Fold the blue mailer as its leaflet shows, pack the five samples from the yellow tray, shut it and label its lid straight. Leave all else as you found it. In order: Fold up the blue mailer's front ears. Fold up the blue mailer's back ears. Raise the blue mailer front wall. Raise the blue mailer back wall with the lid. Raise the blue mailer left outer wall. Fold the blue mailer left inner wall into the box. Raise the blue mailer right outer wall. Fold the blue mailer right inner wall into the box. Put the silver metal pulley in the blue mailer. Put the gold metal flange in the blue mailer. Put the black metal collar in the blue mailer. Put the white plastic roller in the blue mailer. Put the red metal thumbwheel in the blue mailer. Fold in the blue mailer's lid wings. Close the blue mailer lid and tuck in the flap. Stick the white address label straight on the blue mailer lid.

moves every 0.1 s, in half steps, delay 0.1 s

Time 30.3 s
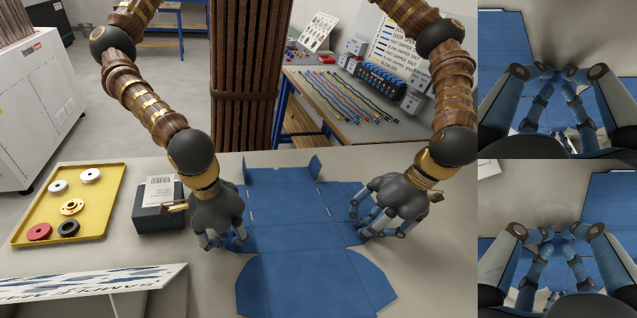C540 R503630329525597503561482577023t500479679i523499679m500522679r478500679e423544409 L596629339474597497576518437027t500524680i524503680m500478679r478500679e650531435

R519460506500498494500t500497501 L467446502499502509500t500499499i498496499
R524448508501498491500i498505499 L449450500500502511500t500497498i497495498
R536448510500498489500t500503498i496505498 L435458499500500511500i497494498e485496482
R551454511502500489500t500505498i495506498 L422478497498500511500t500496498i496494498e474506478
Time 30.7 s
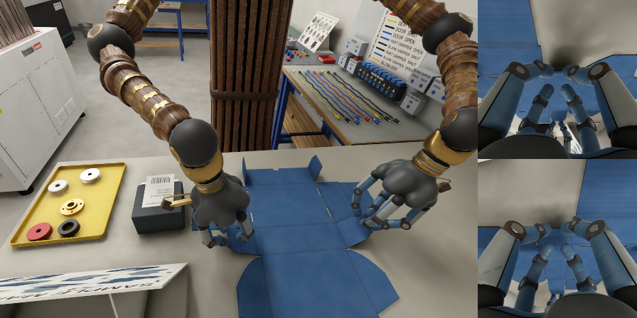C540 R506623329527596503560481578031t500472681i526494680m500522679r478500679e422543409 L591617339470595496575521437028t500526680i525503680m500478679r478500679e653527436

R566464511502498489500t500507497i494507498 L418498497501502513500t500497499i496494499e466516479
R580480513501498487500t500508497i494508498 L420522498501502513500e458528480
R576492510501500487500t500503499i498503499 L430534495501500513500t500501501i503499503e458532484
R570504510502500489500i501500500 L442542499498500511500i504501503
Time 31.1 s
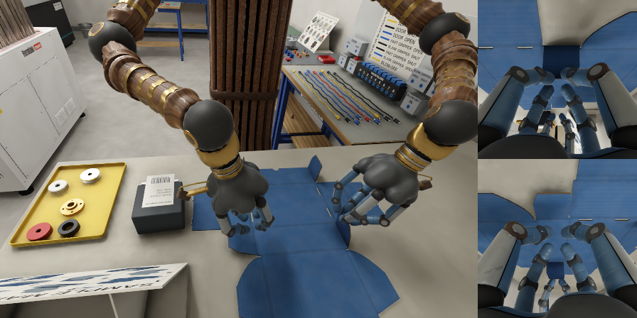C540 R521615331535594504558475578024t500479678i521502678m500522679r478500679e427542406 L573616337462592496573527437024t500521678i519496677m500478679r478500679e646530431

R564520512500500489500i501498500 L454548502497500510500i503501502
R554538512500500489500t500499500i501498501e542518499 L469546503498500507500i503502502
R540552510501500491500e539518502 L479536501498500507500i502502501
R528548506499500492500 L490518502i501502500
